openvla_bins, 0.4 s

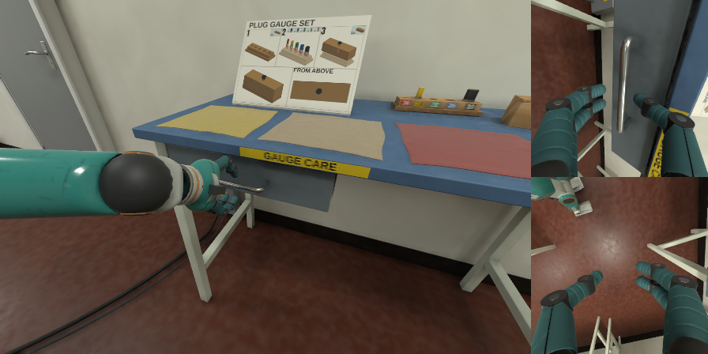R 491 71 -58, 0 84 54, 59 -43 68, 46, tips 0 -32 145, 12 31 147, -12 31 146. L -77 21 463, 30 6 95, 20 -98 -1, 38, tips 0 28 146, 12 -27 147, -12 -27 147. Base. Head 20 31. Camera 1035, 0 -85 -52

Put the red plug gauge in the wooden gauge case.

128 128 128 128 128 128 95 128 128 128 128 128 128 128 128 128 129 128 132 128 128 128 74 128 126 128 128 130 128 128 130 128 128 128 128 128 128
